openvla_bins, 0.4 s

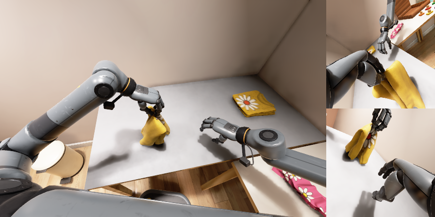R 211 118 567, -21 42 89, -64 -74 20, 52, tips 17 13 123, 27 81 125, 6 81 124, -16 82 121. L -40 18 502, 12 62 77, -99 14 4, 0, tips 17 -41 121, 24 -58 124, 6 -59 124, -13 -55 121. Base. Camera 1406, 0 -63 -78

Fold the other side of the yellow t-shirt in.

128 128 128 129 128 128 138 128 128 128 128 128 128 128 128 128 128 128 128 122 121 120 128 132 125 0 128 128 128 128 128 128 128 128 128 128 128 128 128 128 128
